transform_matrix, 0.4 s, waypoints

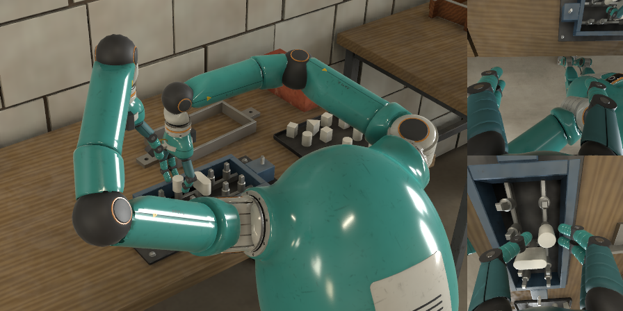R 436 145 933, 3 0 -100, 100 6 3, 41, tips 0 -30 145, 12 29 147, -12 29 146. L 244 366 1184, 0 0 -100, 0 -100 0, 126, tips 0 75 145, 12 -74 147, -12 -74 147. Base. Camera -869 859 2059, 68 -45 -58, -54 -84 2
right matrix: -0.064 0.998 0.029 0.436 0.998 0.064 0.002 0.145 0.001 0.029 -1.000 0.933; gripper: 0.041; thumb: 0.000 -0.030 0.145; index: 0.012 0.029 0.147; middle: -0.012 0.029 0.146
left matrix: 1.000 0.000 0.000 0.244 0.000 -1.000 -0.001 0.366 0.000 0.001 -1.000 1.184; gripper: 0.126; thumb: 0.000 0.075 0.145; index: 0.012 -0.074 0.147; middle: -0.012 -0.074 0.147
base: 0.000 0.000 0.000

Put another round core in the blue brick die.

right matrix: -0.059 0.998 0.004 0.435 0.998 0.059 0.000 0.134 0.000 0.004 -1.000 0.967; gripper: 0.042
left matrix: 1.000 0.000 0.001 0.244 0.000 -1.000 -0.001 0.366 0.001 0.001 -1.000 1.184
